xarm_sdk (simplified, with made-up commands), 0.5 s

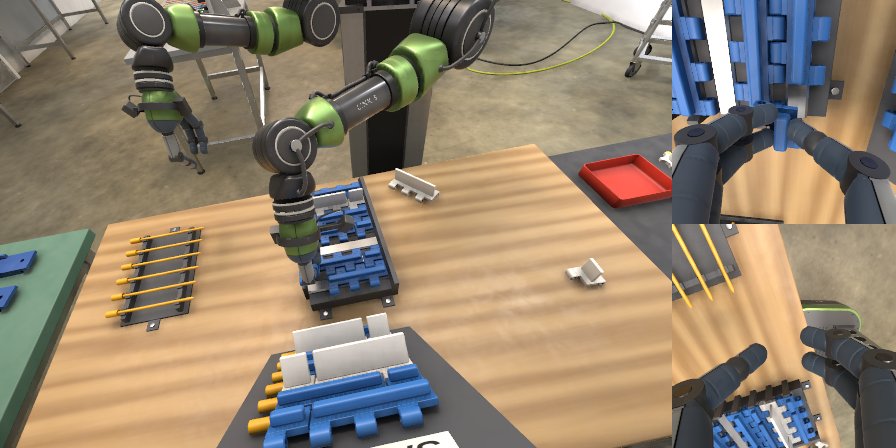R 328 -382 193, -9 -1 -100, -99 -13 9, 27, tips 0 -22 145, 12 21 146, -12 21 146. L 512 -91 96, -9 -3 -100, 96 27 -9, 7, tips 0 10 144, 12 -13 146, -12 -14 147. Base. Camera 791 58 576, -61 -20 -77, -19 98 -10
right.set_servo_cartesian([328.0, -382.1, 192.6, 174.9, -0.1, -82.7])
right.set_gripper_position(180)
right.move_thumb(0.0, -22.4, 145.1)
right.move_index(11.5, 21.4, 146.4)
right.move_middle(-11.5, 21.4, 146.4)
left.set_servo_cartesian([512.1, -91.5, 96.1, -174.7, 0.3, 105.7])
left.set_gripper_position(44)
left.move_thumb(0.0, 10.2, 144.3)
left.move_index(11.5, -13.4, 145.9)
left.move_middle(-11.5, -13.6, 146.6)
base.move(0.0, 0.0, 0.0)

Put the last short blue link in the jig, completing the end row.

right.set_servo_cartesian([328.1, -382.3, 192.4, 174.9, -0.2, -82.7])
right.set_gripper_position(178)
right.move_thumb(0.0, -22.4, 145.0)
right.move_index(11.5, 20.8, 145.8)
right.move_middle(-11.5, 20.8, 145.8)
left.set_servo_cartesian([517.5, -79.9, 73.6, -175.2, -0.2, 110.4])
left.set_gripper_position(0)
left.move_thumb(0.0, -8.3, 134.6)
left.move_index(11.5, 2.1, 139.0)
left.move_middle(-11.5, 3.9, 138.6)
base.move(0.1, 0.0, 0.0)
